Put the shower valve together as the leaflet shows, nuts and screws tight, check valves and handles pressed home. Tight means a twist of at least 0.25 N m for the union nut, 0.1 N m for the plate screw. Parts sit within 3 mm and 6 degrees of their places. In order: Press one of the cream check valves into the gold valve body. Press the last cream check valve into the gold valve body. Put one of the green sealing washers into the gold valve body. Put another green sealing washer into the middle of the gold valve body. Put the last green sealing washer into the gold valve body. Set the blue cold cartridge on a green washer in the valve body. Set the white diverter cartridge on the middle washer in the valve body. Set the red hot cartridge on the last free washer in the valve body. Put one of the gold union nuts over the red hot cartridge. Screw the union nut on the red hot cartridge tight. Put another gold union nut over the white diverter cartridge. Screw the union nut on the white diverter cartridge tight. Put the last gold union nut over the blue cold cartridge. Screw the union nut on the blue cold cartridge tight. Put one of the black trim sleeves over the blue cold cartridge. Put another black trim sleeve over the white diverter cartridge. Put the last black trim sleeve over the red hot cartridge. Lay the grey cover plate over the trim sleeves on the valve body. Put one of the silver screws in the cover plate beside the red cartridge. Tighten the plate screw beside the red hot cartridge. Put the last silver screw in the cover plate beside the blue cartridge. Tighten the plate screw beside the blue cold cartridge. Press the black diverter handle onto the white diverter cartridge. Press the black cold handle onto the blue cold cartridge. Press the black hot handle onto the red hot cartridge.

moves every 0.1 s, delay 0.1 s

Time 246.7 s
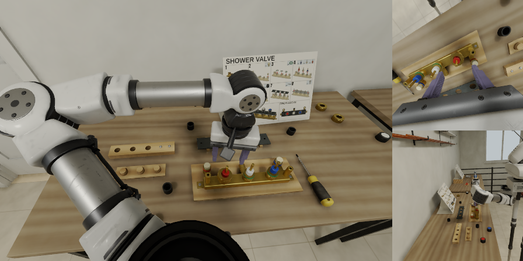C547 R525603318500600500401500511066e436546302 E494547

R500491502500492500500
R500495501500496500500
hold
hold
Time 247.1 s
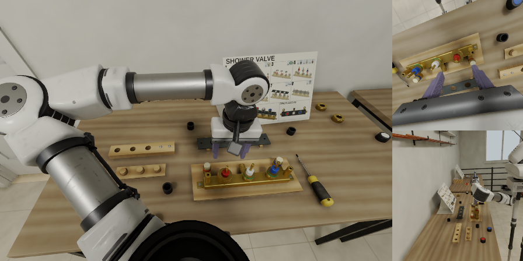C547 R525599318500600500400500499066e436543301 E494547

hold
B500498500
B500495500
B500490500
B500486500
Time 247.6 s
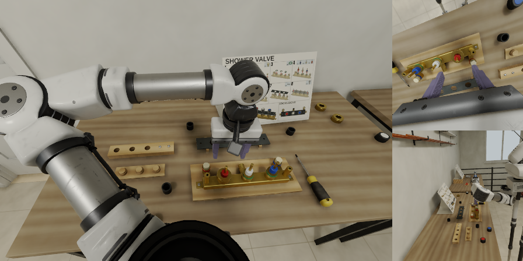C547 R519600320500600500400500500066e430544303 E494547

B500482500
B500478500
B499474500
B499471500
